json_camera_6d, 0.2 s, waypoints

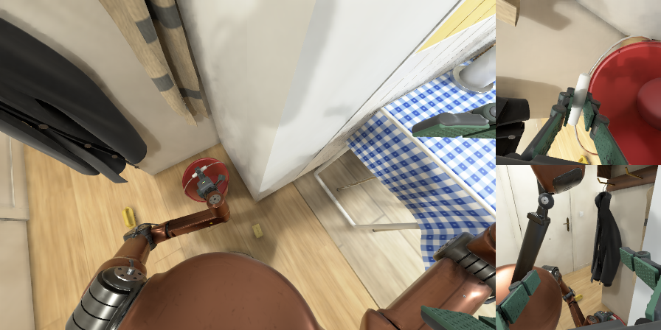R 142 41 129, -99 -7 10, 8 -99 13, 138. L -255 36 869, -50 -48 72, 33 66 67, 19. Head 15 69. Camera 1239, 0 -36 -93
{"right": {"position": [0.142, 0.041, 0.129], "rotation": [-0.092, -0.138, -0.986, 0.082, -0.988, 0.130], "gripper": 0.138}, "left": {"position": [-0.255, 0.036, 0.869], "rotation": [0.799, -0.576, 0.170, 0.335, 0.662, 0.671], "gripper": 0.019}, "head": [0.266, 1.200]}

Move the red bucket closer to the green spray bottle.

{"right": {"position": [0.142, 0.042, 0.128], "rotation": [-0.093, -0.137, -0.986, 0.087, -0.988, 0.129], "gripper": 0.138}, "left": {"position": [-0.246, 0.067, 0.865], "rotation": [0.775, -0.606, 0.180, 0.351, 0.650, 0.674], "gripper": 0.000}, "head": [0.265, 1.200]}
